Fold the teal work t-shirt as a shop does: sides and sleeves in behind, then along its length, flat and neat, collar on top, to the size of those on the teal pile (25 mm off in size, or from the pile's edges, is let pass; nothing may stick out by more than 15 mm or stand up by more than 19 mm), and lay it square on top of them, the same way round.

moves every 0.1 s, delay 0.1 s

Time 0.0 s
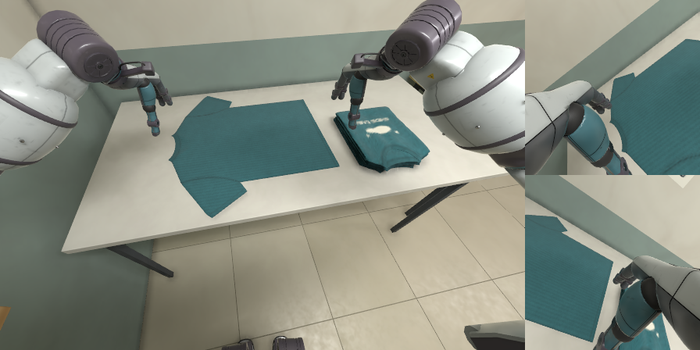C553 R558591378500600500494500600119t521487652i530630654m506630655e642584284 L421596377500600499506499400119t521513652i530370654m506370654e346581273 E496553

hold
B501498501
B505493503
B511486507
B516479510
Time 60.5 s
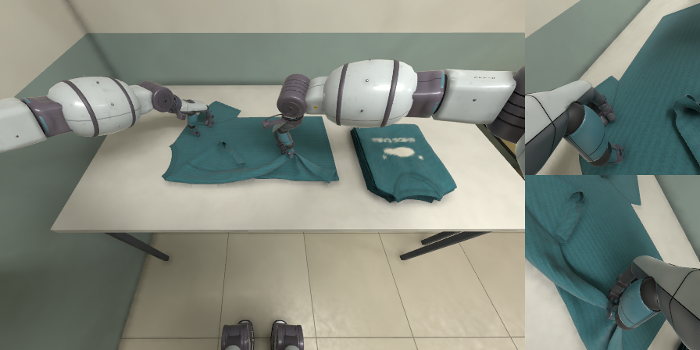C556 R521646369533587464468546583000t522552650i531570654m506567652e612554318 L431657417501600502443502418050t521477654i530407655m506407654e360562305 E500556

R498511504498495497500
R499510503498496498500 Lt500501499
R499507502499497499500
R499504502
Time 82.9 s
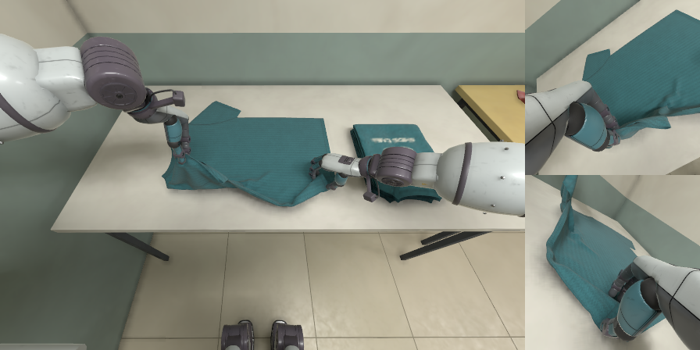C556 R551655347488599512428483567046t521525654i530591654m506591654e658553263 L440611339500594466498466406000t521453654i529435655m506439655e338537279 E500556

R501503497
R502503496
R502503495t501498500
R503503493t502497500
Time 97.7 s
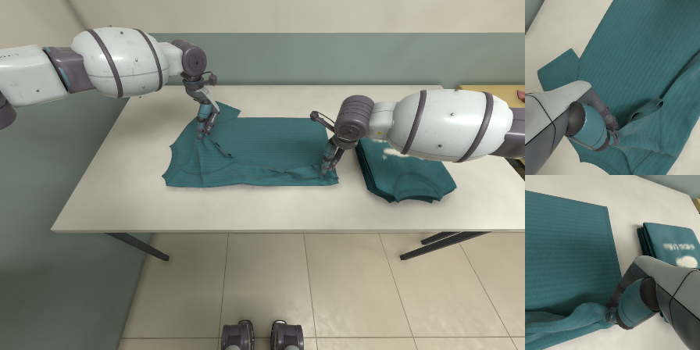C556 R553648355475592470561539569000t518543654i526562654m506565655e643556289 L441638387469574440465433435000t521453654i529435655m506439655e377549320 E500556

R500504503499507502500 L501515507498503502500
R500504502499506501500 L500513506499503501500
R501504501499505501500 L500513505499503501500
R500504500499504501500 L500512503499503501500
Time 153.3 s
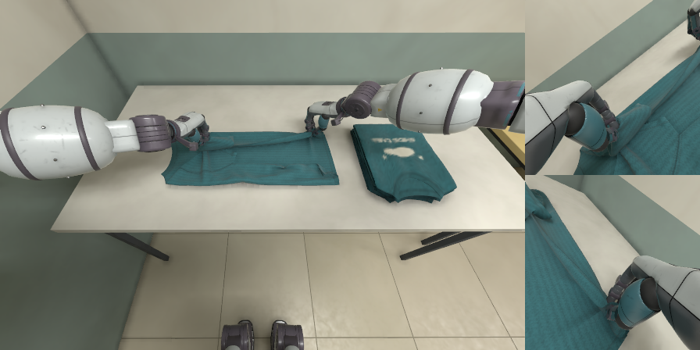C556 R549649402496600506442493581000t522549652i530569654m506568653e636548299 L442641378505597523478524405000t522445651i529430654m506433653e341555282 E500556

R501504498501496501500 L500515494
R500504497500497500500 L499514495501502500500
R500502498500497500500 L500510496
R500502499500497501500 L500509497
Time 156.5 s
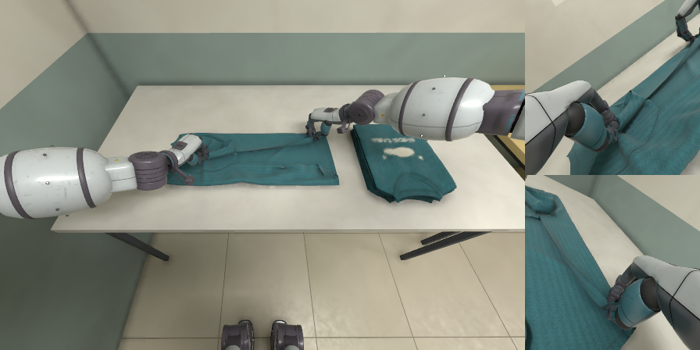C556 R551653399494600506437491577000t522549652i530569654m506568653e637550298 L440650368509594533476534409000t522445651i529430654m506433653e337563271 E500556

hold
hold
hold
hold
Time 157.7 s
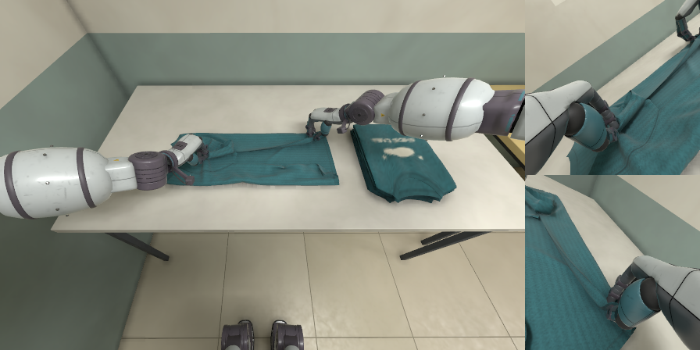C556 R551653399494600506437491577000t522549652i530569654m506568653e637550298 L440650368509594533476534409000t522445651i529430654m506433653e337563271 E500556

hold
hold
hold
hold
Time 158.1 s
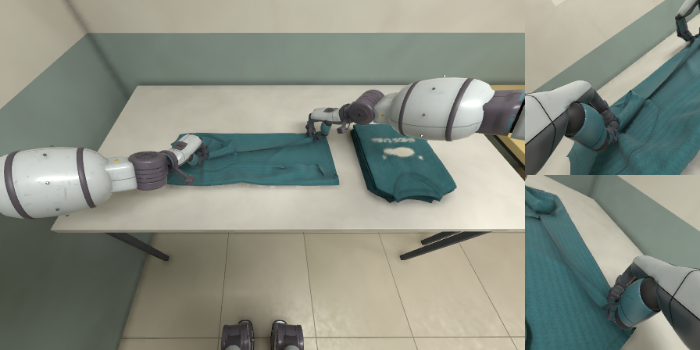C556 R551653399494600506437491577000t522549652i530569654m506568653e637550298 L440650368509594533476534409000t522445651i529430654m506433653e337563271 E500556

hold
hold
hold
hold
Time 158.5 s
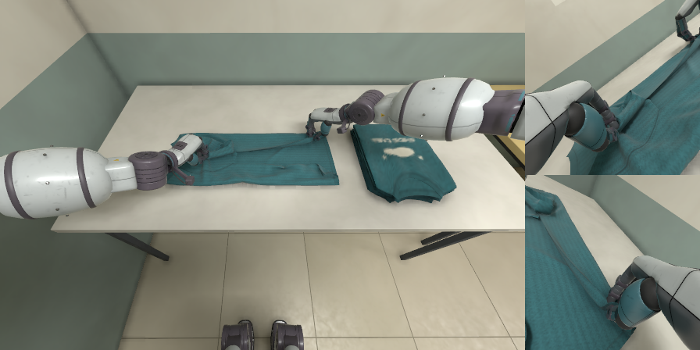C556 R551653399494600506437491577000t522549652i530569654m506568653e637550298 L440650368509594533476534409000t522445651i529430654m506433653e337563271 E500556

hold
hold
hold
hold
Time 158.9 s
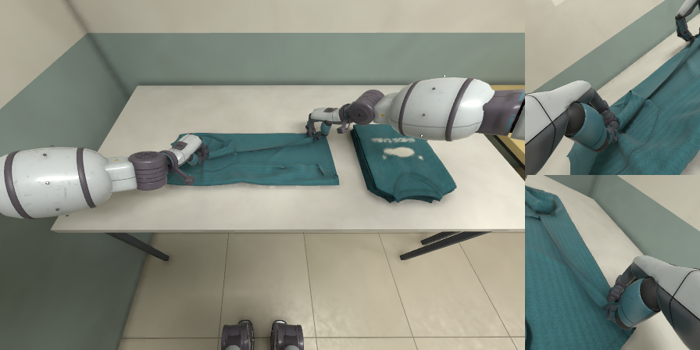C556 R551653399494600506437491577000t522549652i530569654m506568653e637550298 L440650368509594533476534409000t522445651i529430654m506433653e337563271 E500556

hold
hold
hold
hold
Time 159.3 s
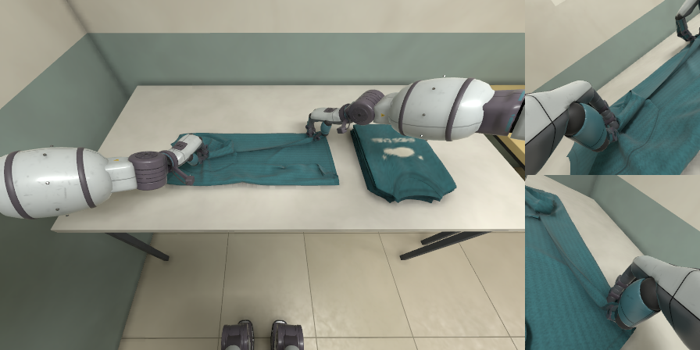C556 R551653399494600506437491577000t522549652i530569654m506568653e637550298 L440650368509594533476534409000t522445651i529430654m506433653e337563271 E500556

hold
hold
hold
hold
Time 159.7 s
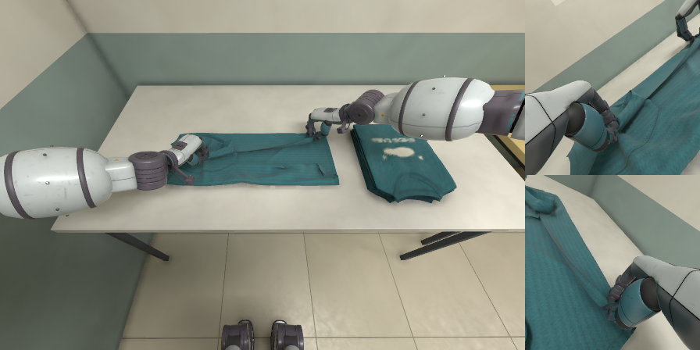C556 R551653399494600506437491577000t522549652i530569654m506568653e637550298 L440650368509594533476534409000t522445651i529430654m506433653e337563271 E500556

hold
hold
hold
hold
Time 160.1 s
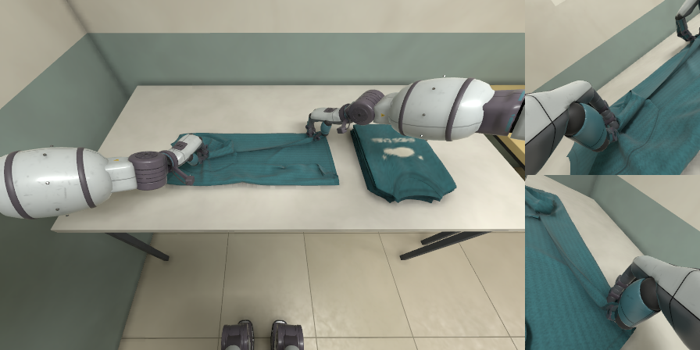C556 R551653399494600506437491577000t522549652i530569654m506568653e637550298 L440650368509594533476534409000t522445651i529430654m506433653e337563271 E500556

hold
hold
hold
R501500498t500508497i500492497m500499500 L500501499t502485494i500515494m500504498
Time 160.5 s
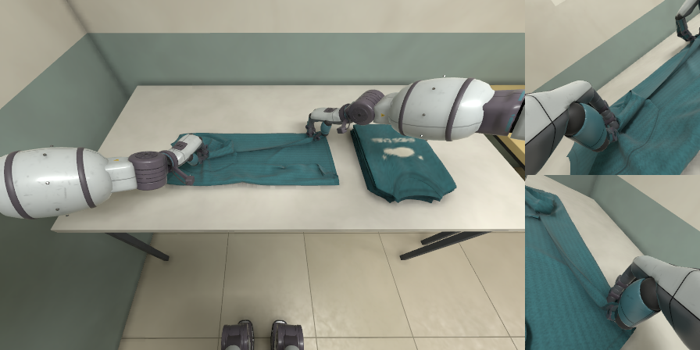C556 R551653399494600506437491577000t522549652i530569654m506568653e637550298 L440650368509594533476534409000t522445651i529430654m506433653e337563271 E500556

R502500497t500502499i500497499m500502501 L499501497t501496498i501509497m500501499
R503500497t499494501i500503500m500505502 L499501496t500510502i501499500m500494501
R503500498 L499501496m500496501
R503501498t499491502i500507501m500506501 L499502497t500513502i500494500m500493501
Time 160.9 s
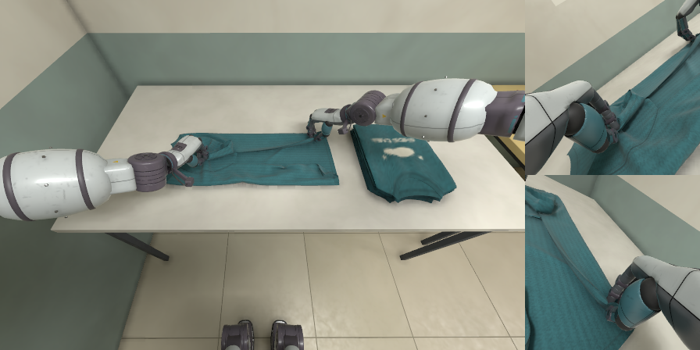C556 R552653398494600506437491577006t522545653i530572654m506572654e638550297 L439651366509594533476535409001t522451652i530430654m506429654e336563270 E500556

R502501497t500496501i500503501m500502500 L499502497t500506501i500497500m500498501
R502501497t500495500i500505500m500504500 L499501497t500505500i500496500m500495500
R502499497t500500499i499500500m500501500 L499500497m500498500
R501496497t500497500i500503500m500504500 L499496498t500505500i500495500m500495500e499494501
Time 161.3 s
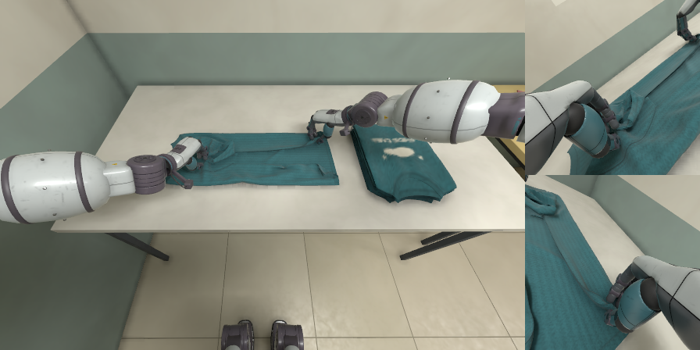C556 R553653397494600506437491577016t521540653i530577655m506576655e639550296 L439651365509594533476534409014t521459653i530425654m506425654e336563269 E500556

R501493498t500499500i500501500m500501500 L499490500499500500500t500502500i500498500m500498500e498490501
R501491498t500495500i500504500m500504500 L498485503t500504500i500496500m500495500
R501488499t500498500i500501500m500501500 L498483504498500501500t500502500i500498500m500498500
R500487499t500496500i500504500m500504500 L498483505t500505500i500495500m500495500
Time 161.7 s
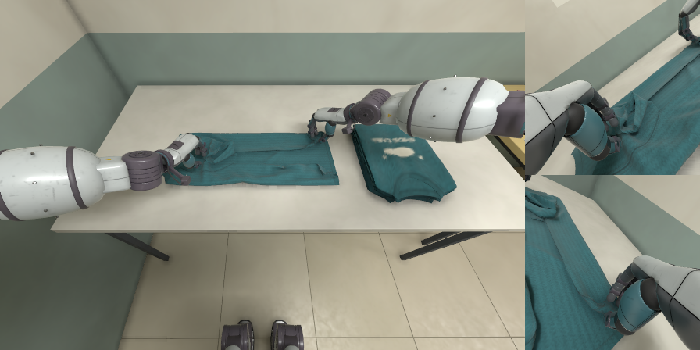C556 R553649396494600506437491577023t521537653i530579655m506580655e640548294 L438645366508594532476533409022t521463653i530421654m506420654e335559269 E500556

R500486500t500499500i500501500m500501500 L498484507498500500500t500502500i500498500m500498500
R499487501t500496500i500505500m500504500 L498486510497500500500t500505500i500495500m500495500
R498487503t500499500i500501500m500501500 L498488513496500501500t500502500i500498500m500498500
R497489504t500495500i500504500m500504500 L498490515496500501500t500505500i500495500m500495500
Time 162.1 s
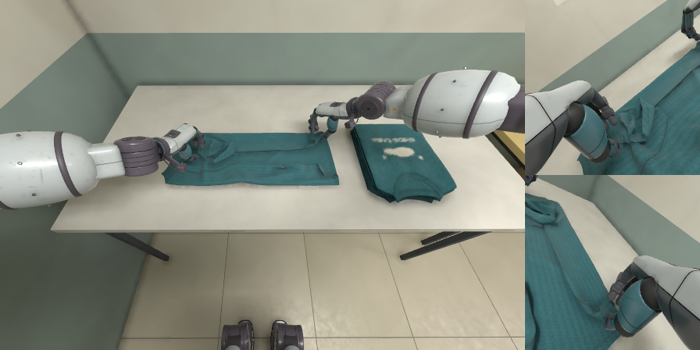C556 R553643397494600507437491577029t521534653i530583655m506583655e641546293 L437639370508596528476529407031t521467653i530416654m506416654e335555271 E500556

R496490505t500498500i500501500m500501500 L498492516497500501500t500502500i500498500m500498500
R496492505t500495500i500504500m500504500 L499495515497500501500t500505500i500495500m500496500
R497494505t500494500i500506500m500507500 L499497512t500507500i500493500m500494500
R499497503t500492500i500508500m500509500 L499498506499500500500t500507500m500493500e503495506
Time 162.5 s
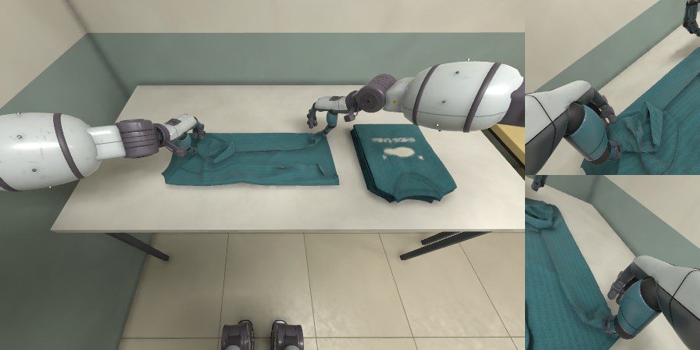C556 R552640398494600506437491577038t521529653i530587655m506587655e640545294 L437637376507597524475525406041t521472653i530411654m506411654e337553275 E500556

Ri500506500
R500499499 L500499500
hold
hold
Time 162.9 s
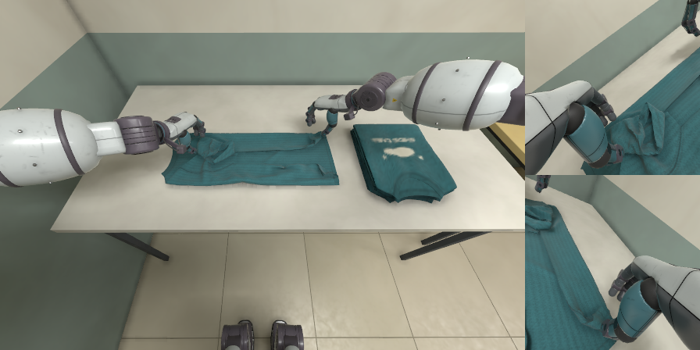C556 R551639399494600506437491577049t521523653i530593655m506594655e640545295 L437636376507597523475524406049t521477653i530407654m506407654e337552276 E500556

R499500501 L499501501
R498500501 L498501501 B500499500
R498500500e499496501 L498500500 B500498500
R497500500 L497500500 B500496500
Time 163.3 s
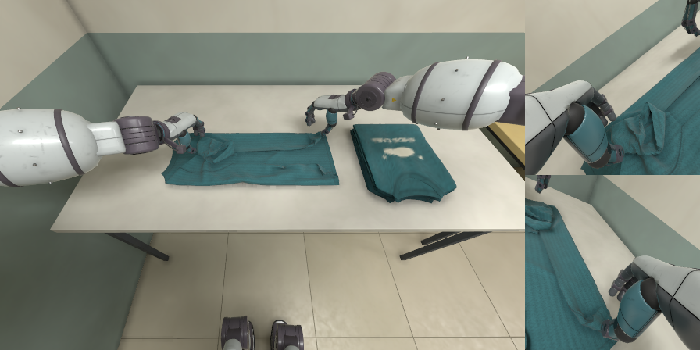C556 R551639399494600506437491577049t521523653i530593655m506594655e640544295 L436637376507597523475524406049t521477653i530407654m506406654e337552275 E500556

R496500501 L496500500 B499495500
R496502500 L495500501 B499495500
R495500500 L495499501 B499495500
R493499501 L494500501 B499494500
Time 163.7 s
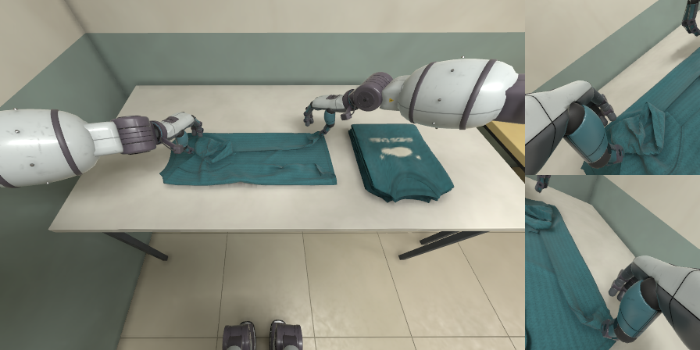C556 R549639399494600506437491577049t521523653i530593655m506594655e639544296 L434637377507597524475524406049t521477653i530407654m506406654e336552274 E500556

R492500501 L492501501 B499492500
R492500501 L491500501 B499491500
R492500501 L492499501 B499491500
R491500501 L491499501 B499490500
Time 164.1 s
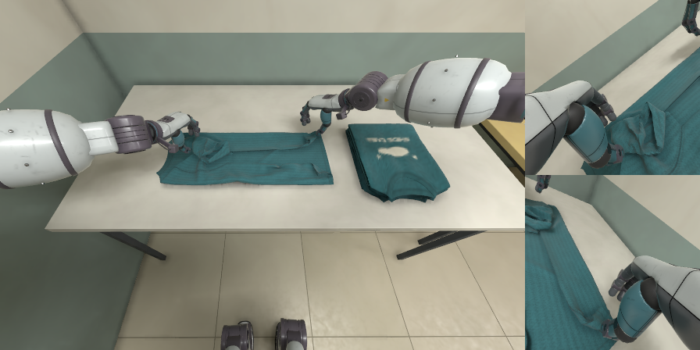C556 R545639400494600506437491577049t521523653i530593655m506594655e637544298 L430637377507597523475524406049t521477653i530407654m506406654e335551272 E500556

R489500501 L490500501 B499489500
R488500502 L489500502 B499489500
R488501502 L488500502 B498488500
R488500502 L487500502 B498487500
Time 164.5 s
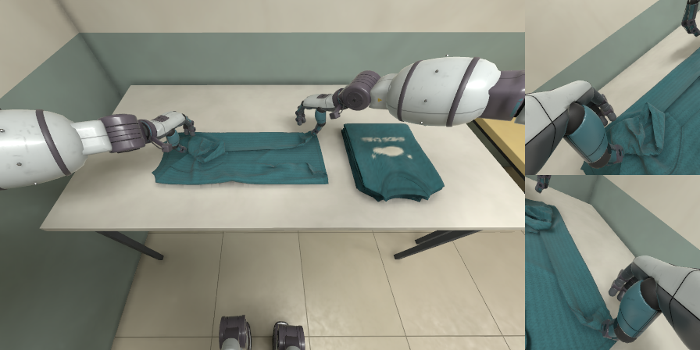C556 R540639400494600506437491577049t521523653i530593655m506594655e635545301 L426637378507597523475524406049t521477653i530407654m506406654e334551269 E500556

R488499501 L487500501 B498487500
R487499501 L487500501 B499487500
R485501502e492499508 L486500502 B499486501
R485500503e491498509 L485501503 B498485501
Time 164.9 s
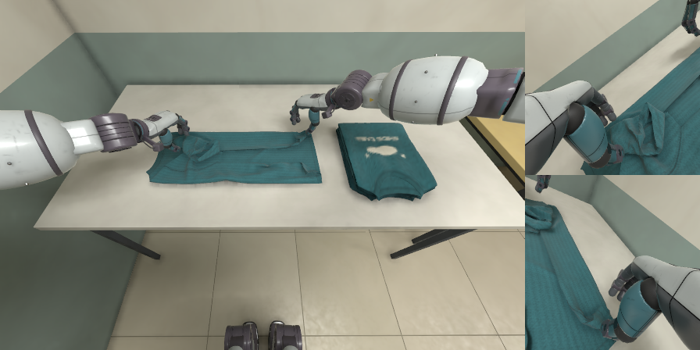C556 R534639401494600506437491577049t521523653i530593655m506594655e631545304 L420636379507597524475525406049t521477653i530407654m506406654e332550266 E500556

R485500502 L485501502e497494494 B498484500
R485499501 L485499501 B498484499
R486500502 L485498502 B498484500
R485501503 L485501502 B498484500
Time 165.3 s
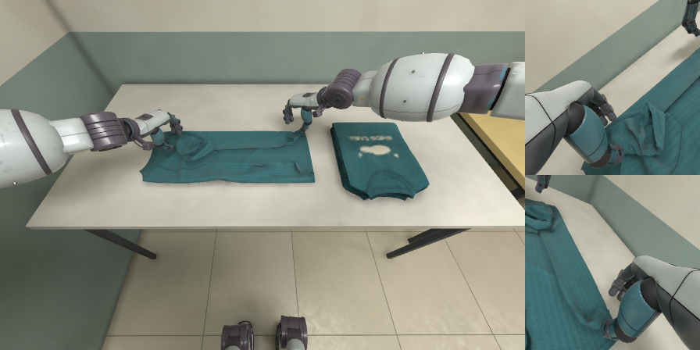C556 R528639402494600506437491577049t521523653i530593655m506594655e627545308 L413636380507597524475525406049t521477653i530407654m506406654e330548263 E500556

R483500503 L483501503 B498484500
R483500502 L483500503 B498483500
R484500502 L484500502 B498483501
R484500502 L484499502500501501500 B498483501
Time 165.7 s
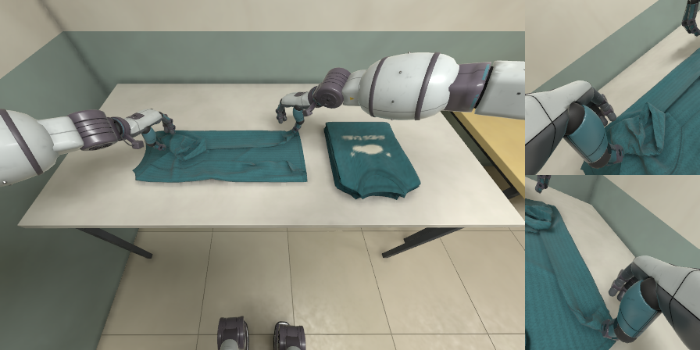C556 R521639403494600506437491577049t521523653i530593655m506594655e623547311 L406637381507597524475524406049t521477653i530407654m506406654e330547260 E500556

R484500502 L483500502 B498483500
R483500502 L483500502 B498483500
R483500502 L483501502 B498483500
R483500502 L483500503 B498483500
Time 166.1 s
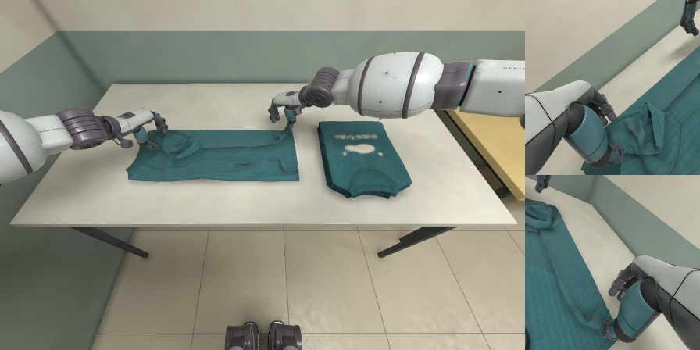C556 R513639404494600506437491577049t521523653i530593655m506594655e619548314 L398637382506597523474524406049t521477653i530407654m506406654e328546257 E500556

R484500502 L484500502 B498483500
R485500502e488499508 L484500502 B498483500
R484500502 L484500502 B498484500
R484499502 L485500502 B498484500
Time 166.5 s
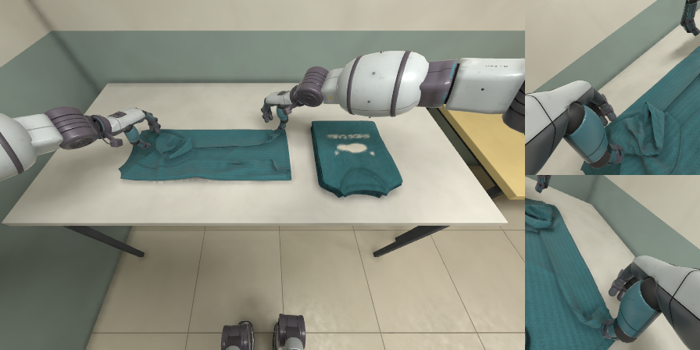C556 R506639405494600506437491577049t521523653i530593655m506594655e614548318 L391637383506597524474524406049t521477653i530407654m506406654e328545255 E500556

R485500502 L484500502 B498484500
R485500502501500500500 L485499502 B498485500
R486500502 L486500502e499495498 B498486500
R486500502 L486501502 B498486500
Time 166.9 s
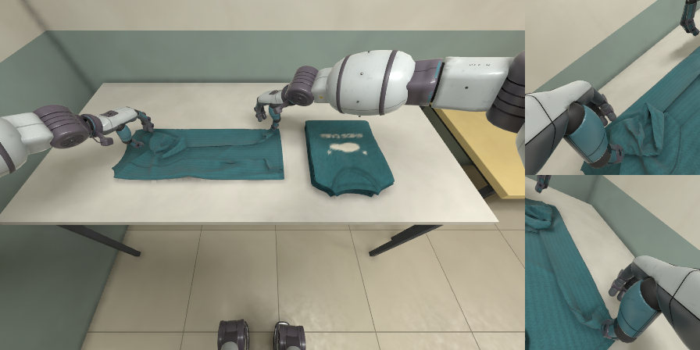C556 R500639406494600507437491577050t521523653i530593655m506594655e609549320 L385637384506597523474524406049t521477653i530407654m506406654e327544254 E500556

R486500502 L486500502 B498486500
R487500502 L487500502 B498486500
R488500501 L487499502 B499487500
R488500501 L488500501 B499488500
